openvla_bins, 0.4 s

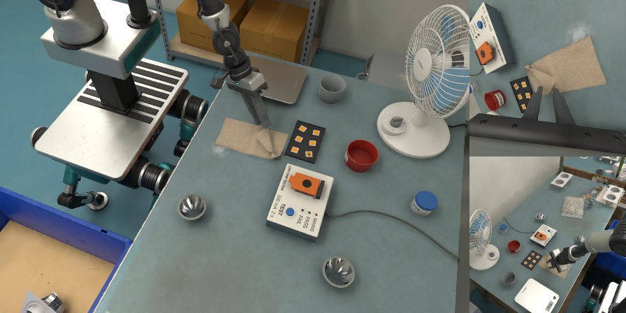R 81 -102 1082, 38 71 59, -56 -33 76, 27. Camera 890, -1 -56 -83

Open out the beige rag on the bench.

128 129 132 125 140 130 53
